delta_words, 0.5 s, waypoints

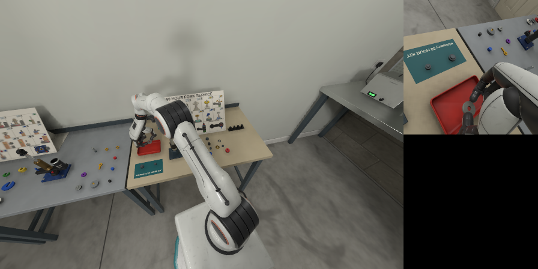R -353 707 576, 23 95 19, -73 30 -61, 14, tips 25 40 155, 25 88 157, 9 63 89, -14 61 80, -32 59 72. Base. Head -23 48. Camera 1520, 0 74 67, 100 0 0

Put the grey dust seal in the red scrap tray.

R down 4 away 1 tipaway 0 close 14t500504498i500496498m500500501r500501500l501500501 B500500500
